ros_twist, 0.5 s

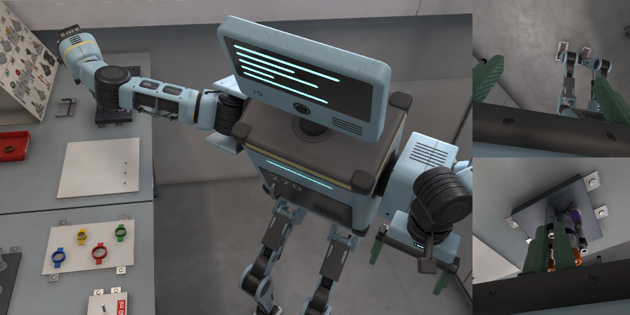R 53 -806 85, -9 19 -98, -90 -43 0, 9. L 319 292 244, 0 0 -100, 0 -100 0, 110. Base. Camera 909 260 951, -65 -38 -66, -53 85 3

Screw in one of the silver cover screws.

right_twist: {linear: {x: -0.002, y: -0.002, z: 0.000}, angular: {x: -0.01, y: 0.00, z: -0.43}}
right_gripper: {position: 0.000}
left_twist: {linear: {x: 0.000, y: 0.000, z: 0.000}, angular: {x: 0.00, y: 0.00, z: 0.00}}
left_gripper: {position: 0.110}
cmd_vel: {linear: {x: 0.000, y: 0.000}, angular: {z: 0.000}}
